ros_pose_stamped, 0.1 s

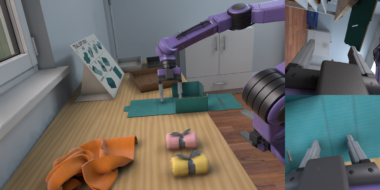R 611 -2 799, -12 36 -93, 95 31 0, 65. L 328 18 716, 61 -79 0, 0 0 100, 81. Base. Camera 364 884 1172, 36 -86 -35, -93 -35 -11
right_pose: {position: {x: 0.6113, y: -0.0024, z: 0.7990}, orientation: {x: -0.577, y: -0.794, z: -0.113, w: 0.155}}
right_gripper: {position: 0.0649}
left_pose: {position: {x: 0.3276, y: 0.0181, z: 0.7163}, orientation: {x: 0.669, y: 0.229, z: 0.230, w: 0.669}}
left_gripper: {position: 0.0810}
base: {forward: 0.0000, left: 0.0000, turn_left: 0.000}

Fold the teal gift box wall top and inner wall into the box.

right_pose: {position: {x: 0.6114, y: -0.0025, z: 0.7929}, orientation: {x: -0.576, y: -0.795, z: -0.112, w: 0.155}}
right_gripper: {position: 0.0650}
left_pose: {position: {x: 0.3444, y: -0.0042, z: 0.7151}, orientation: {x: 0.667, y: 0.232, z: 0.227, w: 0.670}}
